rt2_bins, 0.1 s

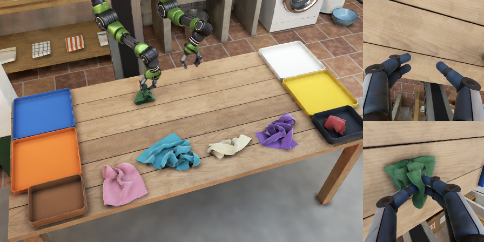R 542 -13 71, -1 -49 -87, -3 -87 49, 4, tips 0 -16 145, 12 4 148, -12 5 147. L 508 280 149, 1 0 -100, 12 -99 0, 47, tips 0 33 146, 12 -32 147, -12 -31 147. Base. Camera 1978 -249 1393, -64 20 -74, 31 95 0

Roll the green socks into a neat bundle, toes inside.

0 128 131 124 126 128 133 255 128 128 128 128 128 128 128 128 128 127 132 128 128 128 128 159 128 128 128 128 128 128 128 128 128 128 128 128
